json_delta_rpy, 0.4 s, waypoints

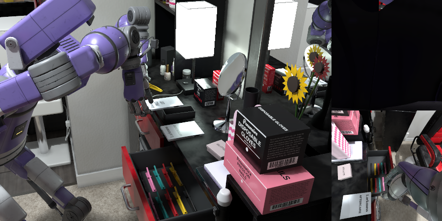R 446 173 285, 15 50 -85, 26 -85 -46, 27, tips 15 26 125, 21 67 125, 4 68 125, -12 69 122. L 293 403 274, 11 36 -93, -22 92 33, 27, tips 15 -26 124, 21 -67 125, 4 -68 125, -12 -69 122. Camera 933 -679 797, -40 79 -47, 89 45 1

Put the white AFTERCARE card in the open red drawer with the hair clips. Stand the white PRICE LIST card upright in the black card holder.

{"right": {"position": {"x": -18.7, "y": 40.9, "z": -60.5}, "rotation": {"roll": 9.0, "pitch": 6.1, "yaw": -23.4}, "thumb": {"thumb_x": -0.1, "thumb_y": 0.3, "thumb_z": 0.1}, "index": {"index_x": 0.0, "index_y": -0.2, "index_z": 0.0}, "middle": {"middle_x": 0.0, "middle_y": 0.1, "middle_z": 0.0}, "ring": {"ring_x": 0.0, "ring_y": 0.4, "ring_z": 0.1}}, "left": {"position": {"x": -21.4, "y": -2.8, "z": -47.3}, "rotation": {"roll": 6.0, "pitch": 4.3, "yaw": -24.3}, "thumb": {"thumb_x": 0.1, "thumb_y": 0.5, "thumb_z": 0.3}, "index": {"index_x": 0.0, "index_y": 0.2, "index_z": 0.0}, "middle": {"middle_x": 0.0, "middle_y": 0.1, "middle_z": -0.2}, "ring": {"ring_x": 0.0, "ring_y": -0.4, "ring_z": 0.1}}}
